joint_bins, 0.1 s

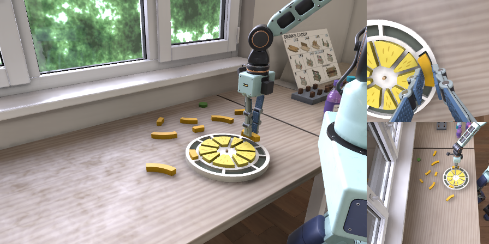R joints -77 -57 -121 121 -72 50 35, 261 -333 70, 0 0 -100, -55 -84 0, 19. Torso joints 354. Base. Camera 192 500 466, 31 -85 -42, -94 -34 0

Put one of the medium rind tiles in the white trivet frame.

128 127 127 128 127 127 129 25 128 128 128 128
